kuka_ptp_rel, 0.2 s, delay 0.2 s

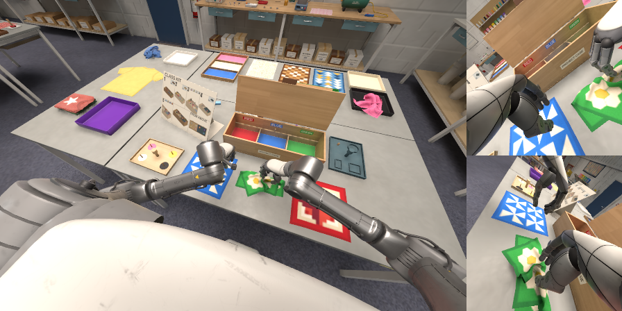R joints 30 34 -62 117 34 -60 14, 490 -15 90, 0 0 -100, 46 89 0, 30, tips 15 27 134, 25 74 135, 7 74 135, -11 75 131. L joints 10 36 -45 129 3 -85 56, 490 184 123, 0 0 -100, -100 3 0, 30, tips 15 -28 134, 25 -74 135, 7 -74 135, -11 -74 131. Torso joints 856. Base. Head 20 54. Camera 123 25 744, 54 20 -82, 34 -94 0

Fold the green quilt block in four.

R: PTP_REL {A1 -3.01, A2 -0.84, A3 1.39, A4 1.41, A5 -5.90, A6 -3.44, A7 5.76}
R: GRIP(30.4)
L: PTP_REL {A1 -0.55, A2 -0.86, A3 -1.27, A4 -0.21, A5 -1.54, A6 0.13, A7 0.14}
